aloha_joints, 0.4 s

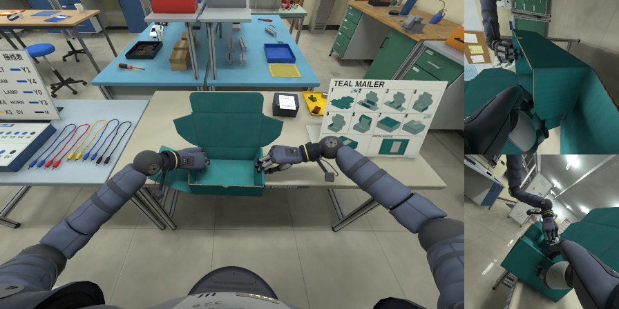R joints 39 44 -50 90 119 -61 -77, 485 -102 59, -1 49 -87, -3 87 49, 9, tips 19 52 120, 24 77 125, 6 76 127, -10 43 56, -22 42 51. L joints 17 40 -30 113 53 -48 -72, 539 145 49, 74 0 -68, 2 100 2, 0, tips 17 -36 106, 19 -50 108, 6 -45 63, -10 -43 56, -22 -42 51. Torso joints 679. Base. Head 2 50. Camera 126 3 586, 64 3 -77, 4 -100 0
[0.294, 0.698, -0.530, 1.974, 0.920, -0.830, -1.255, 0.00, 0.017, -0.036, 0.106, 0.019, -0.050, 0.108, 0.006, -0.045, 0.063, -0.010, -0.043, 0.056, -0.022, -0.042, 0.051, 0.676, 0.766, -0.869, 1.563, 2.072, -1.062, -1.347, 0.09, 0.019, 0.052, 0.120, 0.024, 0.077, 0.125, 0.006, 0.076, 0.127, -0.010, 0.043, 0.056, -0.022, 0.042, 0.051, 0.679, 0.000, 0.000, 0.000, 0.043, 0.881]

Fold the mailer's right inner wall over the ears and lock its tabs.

[0.298, 0.694, -0.539, 1.967, 0.923, -0.833, -1.261, 0.00, 0.019, -0.058, 0.090, 0.024, -0.031, 0.092, 0.006, -0.045, 0.063, -0.011, -0.043, 0.055, -0.022, -0.042, 0.051, 0.674, 0.763, -0.864, 1.561, 2.080, -1.058, -1.351, 0.12, 0.019, 0.050, 0.120, 0.024, 0.079, 0.125, 0.005, 0.078, 0.127, -0.010, 0.043, 0.055, -0.022, 0.042, 0.051, 0.679, 0.000, 0.000, 0.000, 0.043, 0.881]
